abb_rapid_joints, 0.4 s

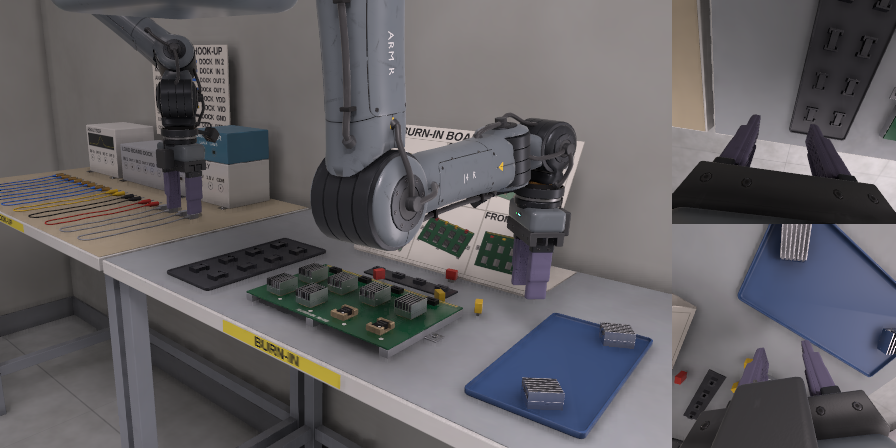R joints -4 3 -1 102 19 -99 26, 405 -279 84, 0 1 -100, -70 -72 -1, 46. L joints 76 80 -122 126 -51 -27 -53, 240 371 123, 0 0 -100, 0 -100 0, 60. Torso joints 629. Base. Camera -408 -631 403, 71 65 -26, 68 -74 1
T_ROB_R: MoveAbsJ [-4.1,2.5,-0.6,102.3,19.4,-98.6,25.7], vmax, fine, tool0;
T_ROB_R: g_MoveTo 45.7;
T_ROB_L: MoveAbsJ [75.8,80.1,-122.5,125.9,-50.7,-27.1,-53.3], vmax, fine, tool0;
T_ROB_L: g_MoveTo 60.3;
Set_torso [628.7];
Set_base [0.0,0.0,0.0];

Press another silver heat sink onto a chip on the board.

T_ROB_R: MoveAbsJ [4.8,3.3,9.1,92.1,21.3,-97.6,25.5], vmax, fine, tool0;
